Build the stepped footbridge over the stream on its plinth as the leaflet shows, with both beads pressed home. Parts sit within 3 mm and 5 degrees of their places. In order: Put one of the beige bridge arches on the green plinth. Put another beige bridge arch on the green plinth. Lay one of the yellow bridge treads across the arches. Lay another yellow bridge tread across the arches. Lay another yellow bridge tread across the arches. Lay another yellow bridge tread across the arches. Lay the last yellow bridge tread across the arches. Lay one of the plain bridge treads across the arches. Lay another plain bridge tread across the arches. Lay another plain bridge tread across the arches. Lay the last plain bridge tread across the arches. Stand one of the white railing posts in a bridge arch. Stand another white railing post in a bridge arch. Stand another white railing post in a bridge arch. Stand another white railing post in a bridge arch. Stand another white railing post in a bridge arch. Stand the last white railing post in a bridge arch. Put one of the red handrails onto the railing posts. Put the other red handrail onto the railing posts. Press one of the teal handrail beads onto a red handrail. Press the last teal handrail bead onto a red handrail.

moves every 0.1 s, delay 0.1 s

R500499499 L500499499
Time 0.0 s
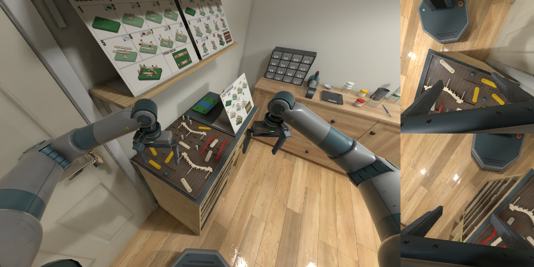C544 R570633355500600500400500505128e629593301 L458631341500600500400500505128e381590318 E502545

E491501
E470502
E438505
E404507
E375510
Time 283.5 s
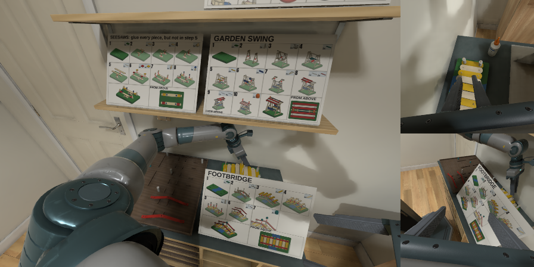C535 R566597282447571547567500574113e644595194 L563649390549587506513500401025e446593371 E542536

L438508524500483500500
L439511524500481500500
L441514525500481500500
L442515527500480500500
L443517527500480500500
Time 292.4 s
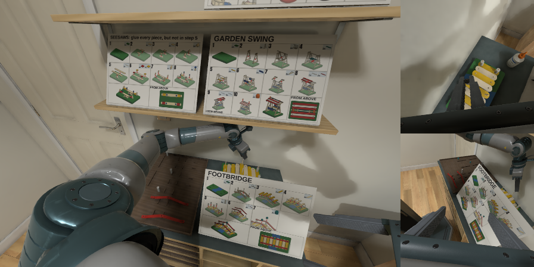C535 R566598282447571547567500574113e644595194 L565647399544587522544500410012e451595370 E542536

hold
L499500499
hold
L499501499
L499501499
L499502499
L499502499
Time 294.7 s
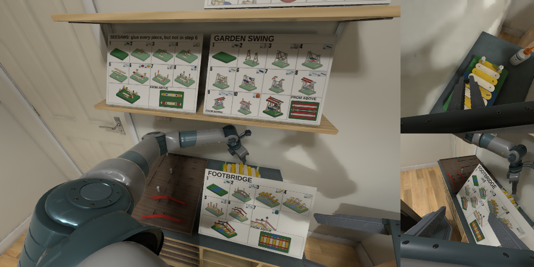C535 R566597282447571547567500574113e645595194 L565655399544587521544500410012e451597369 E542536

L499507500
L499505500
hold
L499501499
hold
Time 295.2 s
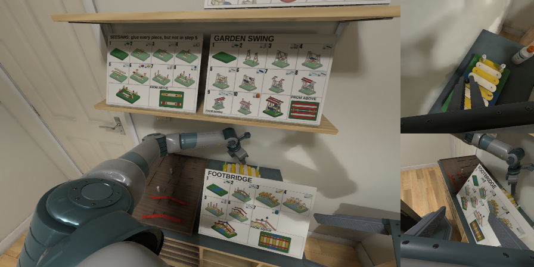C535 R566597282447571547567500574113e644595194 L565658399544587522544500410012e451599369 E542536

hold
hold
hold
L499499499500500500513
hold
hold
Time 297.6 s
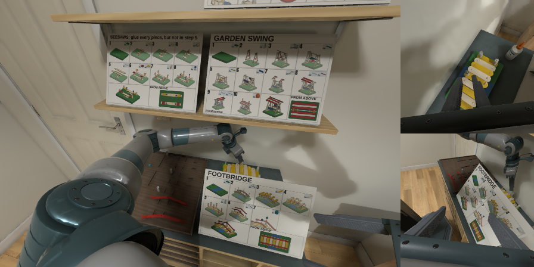C535 R566597283447571547567500574113e644595194 L555649396544587521543500410025e441594370 E542536

L453506500500506499500
L442507501500507499500
L435508501500508499500
L431509501500509499500
L430510500500509500500
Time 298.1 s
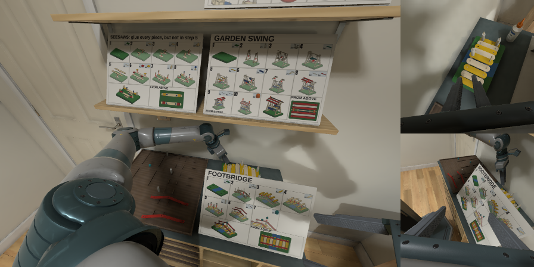C535 R566597282447571547567500574113e645595194 L536651397547587518535500406025e424589367 E542536

L429512500500509500500
L430512499500509500500
L430512499500509500500
L430510500500509500500
L431509500500509500500
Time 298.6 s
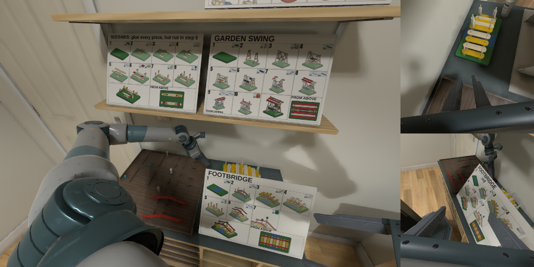C535 R566597283447571547567500574113e645595194 L508657397549587512523500403025e400577359 E542536

L431509500500510500500
L431509500500510500500
L432508500500509500500
L435508500500508500500
L439509500500507500500
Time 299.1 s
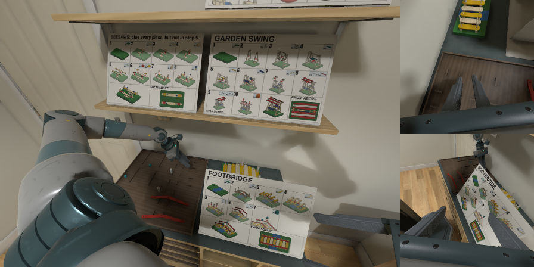C535 R566597283447571547567500574113e645595194 L480661398550586505510500401025e387562352 E542536

L447509501
L455508501
L465507499
L473505498
L480504498
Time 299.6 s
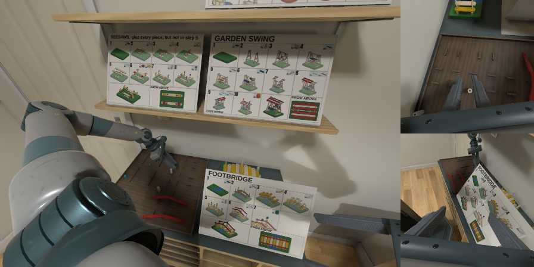C535 R566597283447571547567500574113e645595194 L461665398551586502506499400025e382553348 E542536

L486503499
L491502499
hold
hold
hold
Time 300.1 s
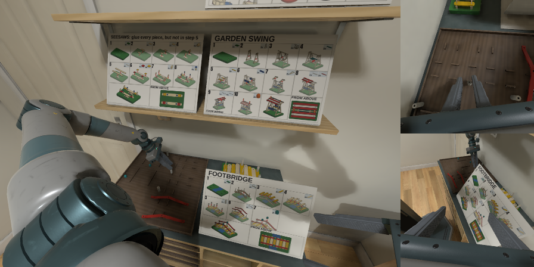C535 R566597283447571547567500574113e645595194 L456666398550586502505500400025e381552347 E542536

hold
L500506496500501501500
L500513495
L500517494
L500517496
L500514497501500500500
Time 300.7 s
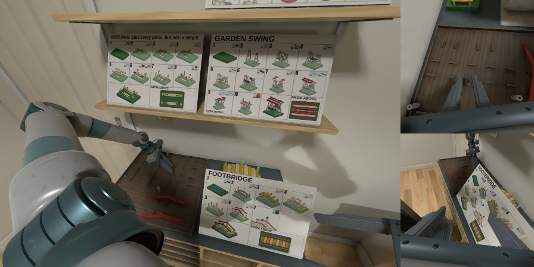C535 R566597283447571547567500574113e645595194 L456670397550587502505499400025e382554348 E542536

L500512499
L499508499
L499506499
hold
hold
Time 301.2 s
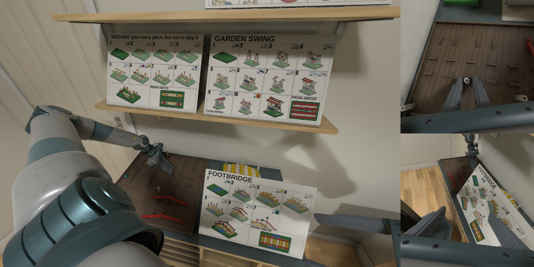C535 R566597283447571547567500574113e645595194 L456675397550587502505500400025e383557348 E542536

hold
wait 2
L500498499500500500496
hold
L500498500500500500496
hold
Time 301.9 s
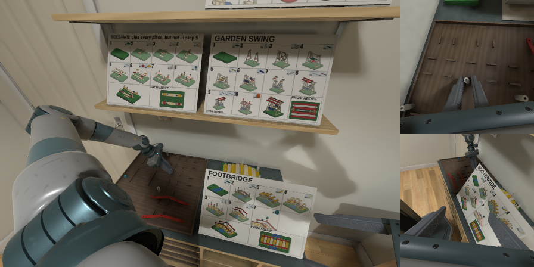C535 R566597283447571547567500574113e645595194 L456675397550587502505500400021e383557348 E542536

L500499499500500500496
hold
L500499498500500500497
hold
L500499498500500500497
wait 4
L501499498
hold
hold
hold
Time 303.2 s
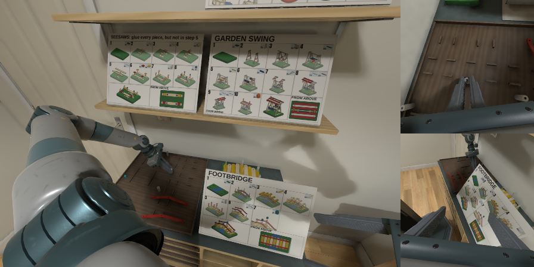C535 R566597283447571547567500574113e645595194 L456675397550587502505500400012e383557348 E542536

L501490498
L503480498
L513470498
L525466497
L542471495
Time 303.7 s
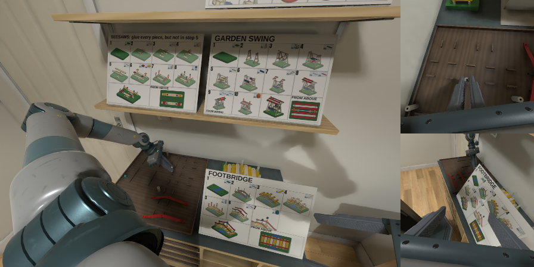C535 R566597283447571547567500574113e645595194 L458669397550587502505500400012e382554348 E542536

L553477495
L562483494500500500497
L565485495
L567484495
L567483495e526533518
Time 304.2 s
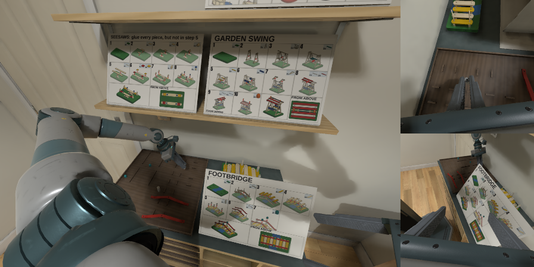C535 R566597283447571547567500574113e645595194 L480661395549587502505500400012e385559350 E542536

L567483495
L567484495
L567486494
L567486493
L566486492
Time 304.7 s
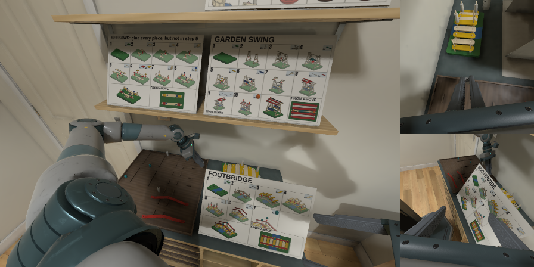C535 R566598283447571547567500574113e645596194 L507656393549587502505500400012e397574358 E542536

L565484491
L564483488e550524520
L564482486
L563483483
L562484482
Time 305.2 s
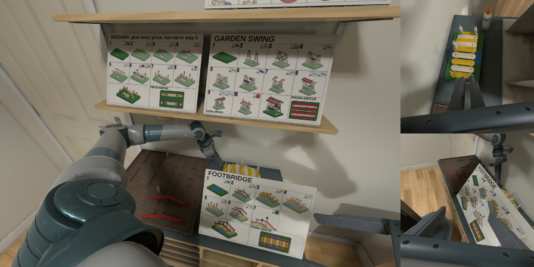C535 R566597283447571547567500574113e645595194 L533650389549587502505500400012e415584365 E542536

L556487484
L549490487
L539494490
L531497492
L523499494
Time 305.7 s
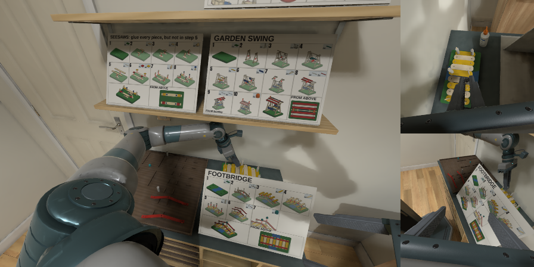C535 R566597283447571547567500574113e644595194 L553646384549587502505500400012e434590370 E542536

L518499495
L514499495
L510499496
L506499497
hold
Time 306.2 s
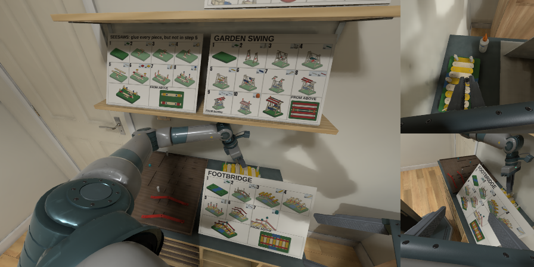C535 R566597283447571547567500574113e645595194 L560646382549587502505500400012e442593370 E542536

L501499499
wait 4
L499499500
hold
hold
hold
L498499501
L498500502
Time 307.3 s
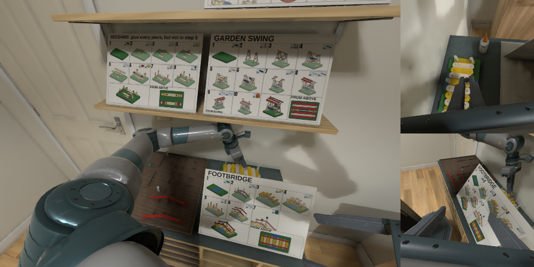C535 R566597283447571547567500574113e645595194 L561646382550587502505500400012e443593370 E542536

L498501502
L499501501
hold
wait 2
L500500499500500498500
L501500499500500495500
